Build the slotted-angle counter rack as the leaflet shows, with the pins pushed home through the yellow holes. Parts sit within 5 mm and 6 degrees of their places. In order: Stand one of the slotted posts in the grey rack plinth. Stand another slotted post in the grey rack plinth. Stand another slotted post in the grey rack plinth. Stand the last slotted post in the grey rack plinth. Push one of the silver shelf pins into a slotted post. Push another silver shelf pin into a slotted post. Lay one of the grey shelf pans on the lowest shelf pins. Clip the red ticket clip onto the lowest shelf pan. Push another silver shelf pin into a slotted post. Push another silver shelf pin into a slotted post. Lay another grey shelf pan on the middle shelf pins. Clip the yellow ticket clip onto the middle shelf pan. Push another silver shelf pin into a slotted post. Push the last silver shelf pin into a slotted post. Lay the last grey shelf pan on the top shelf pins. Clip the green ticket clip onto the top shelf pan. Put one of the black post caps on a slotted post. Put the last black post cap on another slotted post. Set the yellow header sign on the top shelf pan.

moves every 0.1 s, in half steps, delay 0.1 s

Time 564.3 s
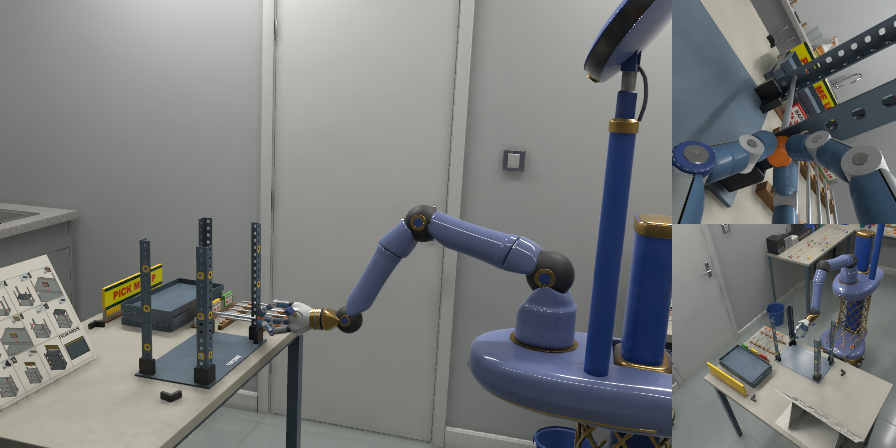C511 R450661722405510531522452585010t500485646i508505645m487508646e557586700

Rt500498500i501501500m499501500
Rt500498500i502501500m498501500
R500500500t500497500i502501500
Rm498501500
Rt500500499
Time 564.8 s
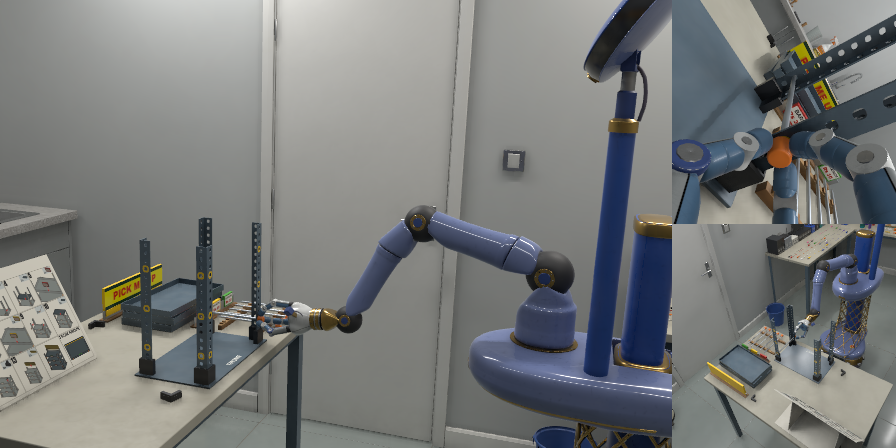C511 R450661722405510531522452585017t500482646i511507646m485510647e557586700

Rt500501500i504502500m499500500
hold
R501498499
R513498495
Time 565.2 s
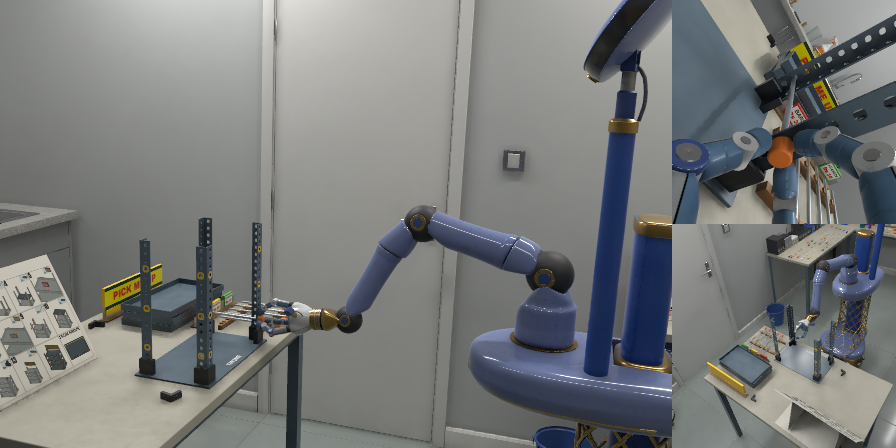C511 R450661722405510531522452585021t500482646i515509646m483510647e557586700

R527498492
R543498489t500499500i501501501
R553498490i501501501
R554500507
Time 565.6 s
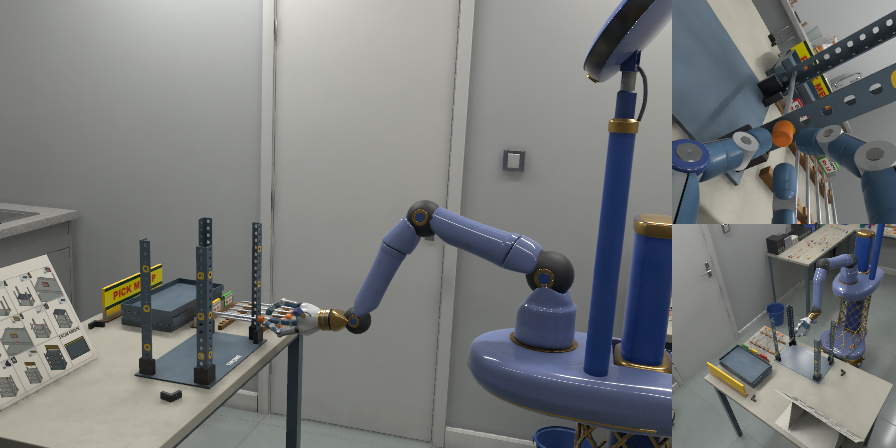C511 R457661720405510531522452585022t500481646i516510646m483510647e558583700

R549504527i501500500
R540510543500498497500e515492519
R530516550498498493500
R523520554497500492500
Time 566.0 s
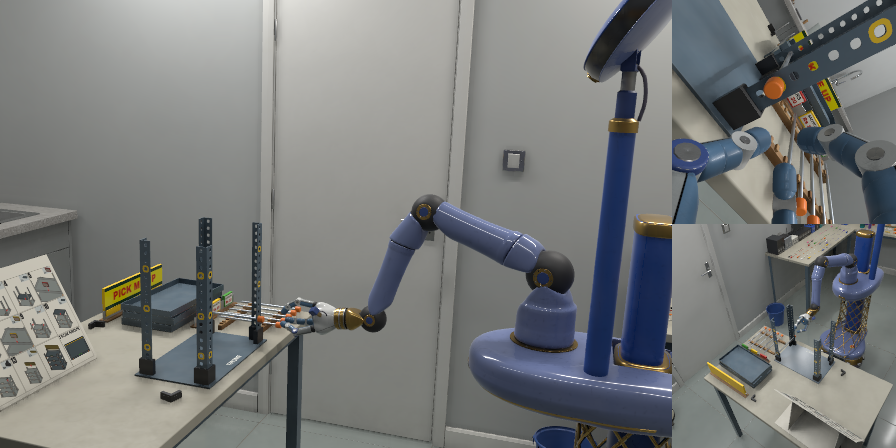C511 R468663728405513530520451585023t500481646i517510646m483510647e562580705

R519522556495500490500
R517522555497498489500
R515522555497498489500
R505522554495500490500
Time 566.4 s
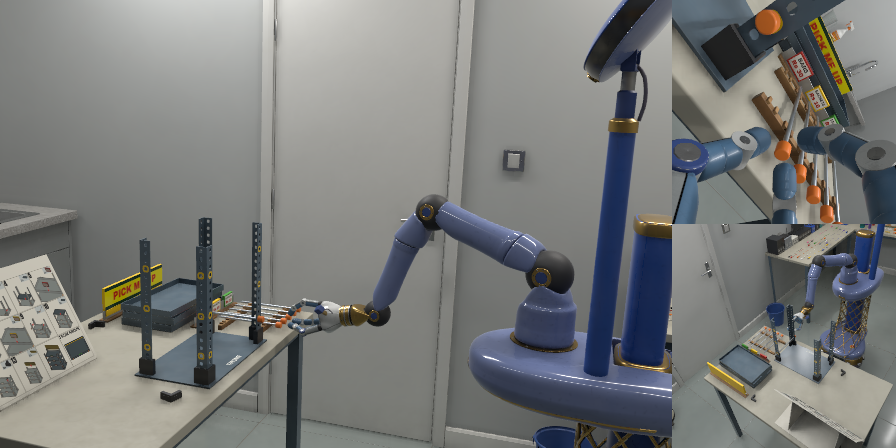C511 R471668740406521529516452586023t500481646i517510646m483510647e566581711

R495522550497500492500
R484516532
R478512518
R485504505
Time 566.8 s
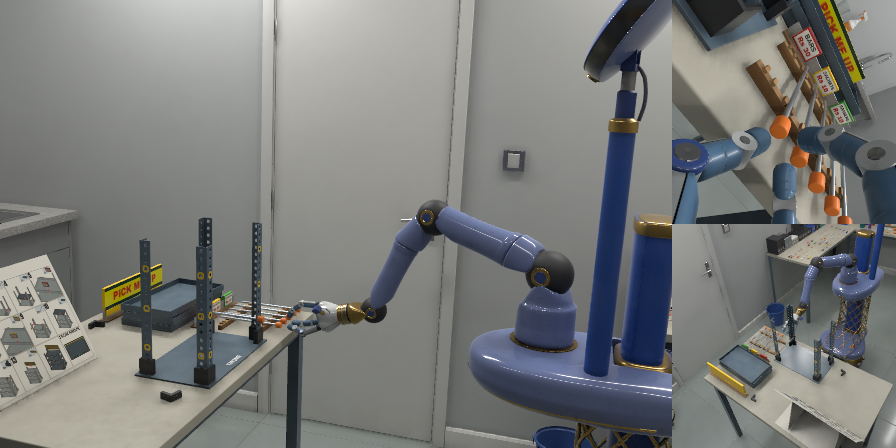C511 R468672748407525528514453587023t500481646i517510646m483510647e566586713

hold
R500498500
hold
hold
R496502502
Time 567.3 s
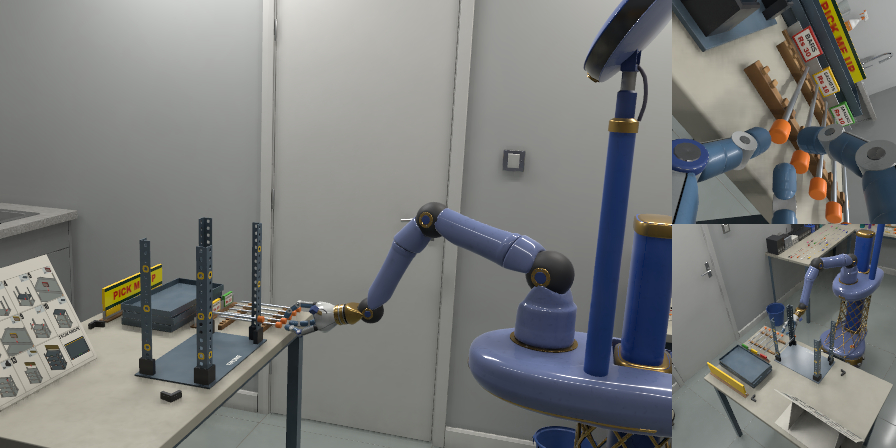C511 R467673748407525528514453587023t500481646i517510646m483510647e566586713

R492504503
R485506505
R480506506
R479508508
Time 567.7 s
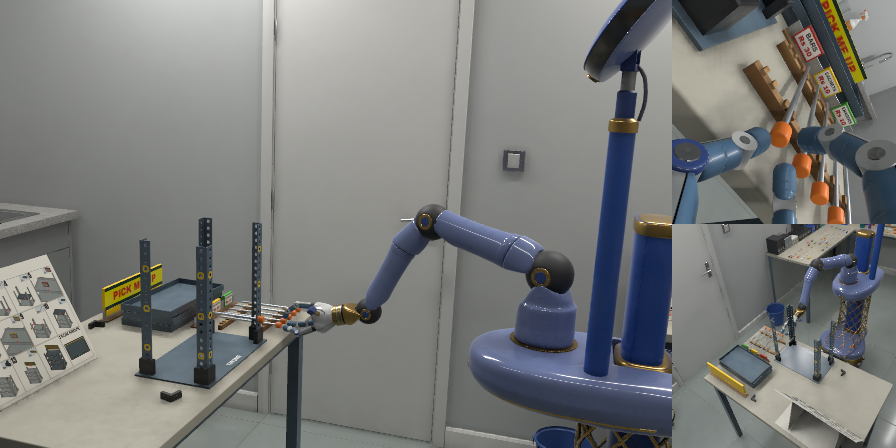C511 R465673748407525528514453587023t500481646i517510646m483510647e565588713

R479508508
R485506505
R489504503
hold
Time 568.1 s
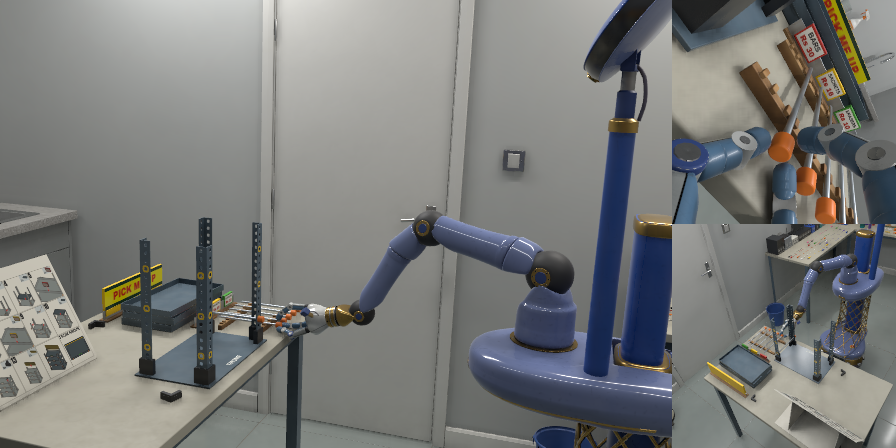C511 R461675750407525528514453587023t500481646i517510646m483510647e564593713

hold
hold
Rt500504500i496498500m504497500
hold
Rt500504500i496498500m504497500
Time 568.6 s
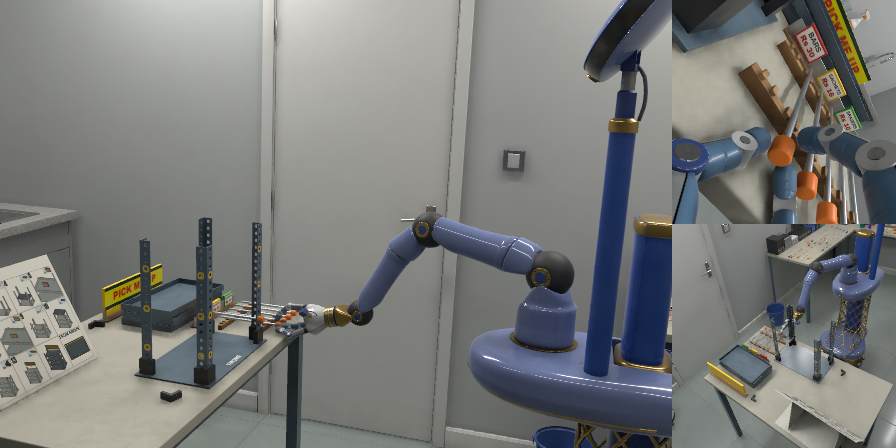C511 R460675750407525528514453587019t500482646i516509647m485509647e564593713

Rt500499500i496497500m501499499
Rt500499500i496497500
Ri496497500m500500499
Rt500506497i493496496m508495496
